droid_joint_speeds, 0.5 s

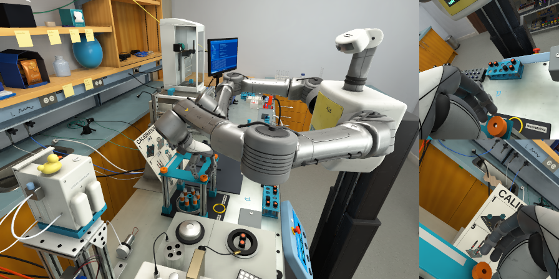R joints 84 36 -80 103 51 -87 99, 701 -19 245, 1 -2 -100, 98 -21 1, 32, tips 15 26 134, 26 74 135, 7 75 135, -11 46 62. L joints 85 53 -76 92 132 -89 -94, 580 166 243, 0 1 -100, 85 52 1, 31, tips 15 -29 134, 26 -77 135, 6 -75 135, -11 -45 62. Torso joints 858. Base. Camera 528 829 731, 4 -89 -46, -100 -6 3

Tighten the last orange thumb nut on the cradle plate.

[-0.02, 0.31, 0.04, -0.09, 0.77, 1.21, -2.21, 0.62, 0.000, 0.000, 0.000, 0.000, 0.003, 0.000, 0.000, 0.000, 0.000, 0.000, -0.002, 0.012, 0.12, 0.55, -0.39, 0.79, -0.56, 1.47, 2.00, 0.62, 0.000, 0.003, -0.002, 0.000, 0.002, 0.000, 0.000, 0.000, 0.000, 0.000, 0.002, 0.012, -0.001, 0.000, 0.000, 0.000]
